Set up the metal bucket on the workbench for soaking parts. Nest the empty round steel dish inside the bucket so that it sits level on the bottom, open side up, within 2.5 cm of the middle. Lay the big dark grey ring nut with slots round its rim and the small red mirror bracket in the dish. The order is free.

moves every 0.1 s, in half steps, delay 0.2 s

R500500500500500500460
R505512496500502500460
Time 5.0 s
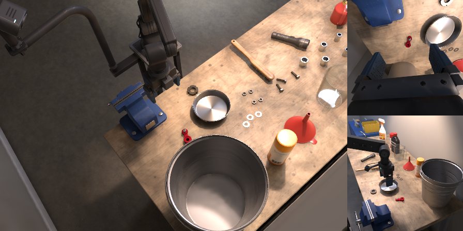C560 R471709396500600500578500562094

R511530488500506500460
R514544482500508500460
R515550479500510500465
R516554477500510500500
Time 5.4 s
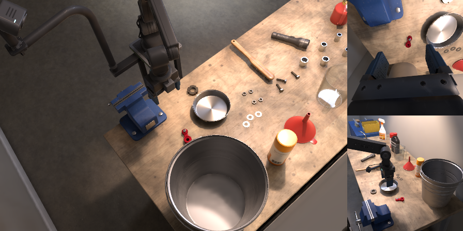C560 R473713394500600500580500560076

R518556476500510500500
R520556476500510500500
R521554478500512500500
R521556478499512498500
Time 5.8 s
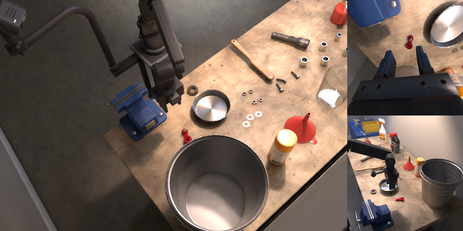C560 R476725389500600500584500554045

R520556476499510498500
R522556475500510500500
R520556476498510501500
R520556476498510501500
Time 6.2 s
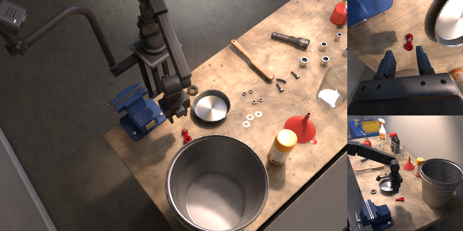C560 R481736384500600500588499547045

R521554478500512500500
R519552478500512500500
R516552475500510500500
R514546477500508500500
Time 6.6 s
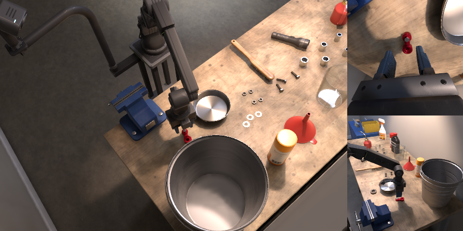C560 R485748379500600500592500540045

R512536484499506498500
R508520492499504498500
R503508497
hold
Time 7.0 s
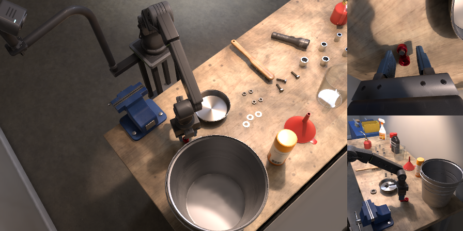C560 R488757375500600500594500535045

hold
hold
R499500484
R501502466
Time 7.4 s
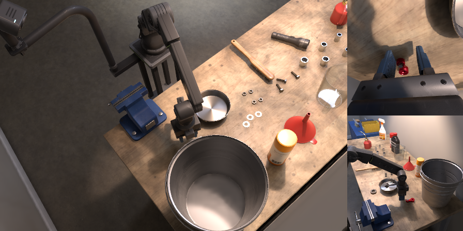C560 R488757375501600500594499534045

R504502455
R507500450
R509498450
R509498452498498501500
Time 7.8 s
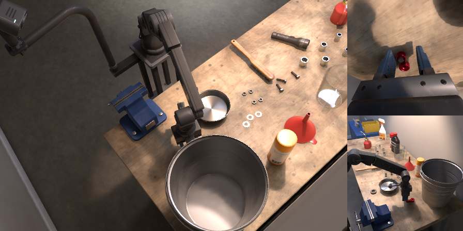C560 R489758368501600500594499534045

R507498459
R504498470
R502498485500500500500
R501500496
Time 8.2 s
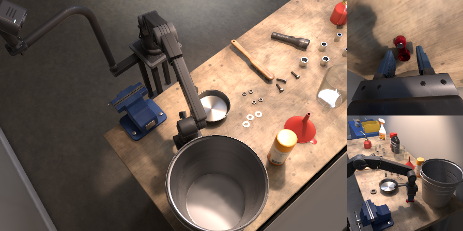C560 R490757359500600500594500535045

hold
hold
R496512495500496500500
R493524490500492500500
R495532491
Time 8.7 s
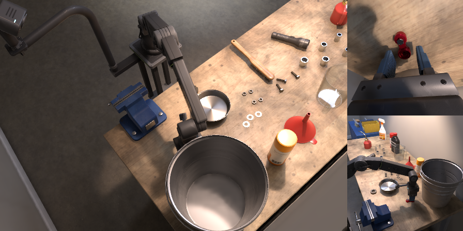C560 R490757357500600500594500535045

R498530494500498500460
R499522498500500500460
R498512499500500500460
hold
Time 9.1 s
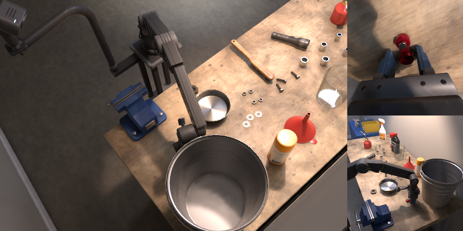C560 R489763356500600500592500538045

R500502500500500500464
hold
hold
hold
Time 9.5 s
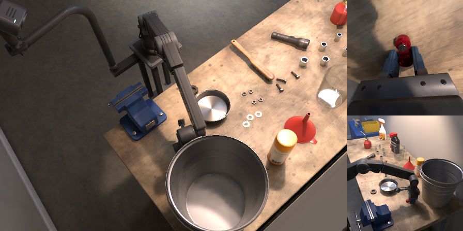C560 R489764356500600500592500538030

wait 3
R500478500
R503452503
R509430518500498500500
R519428538500494500500
R533448564500490500500
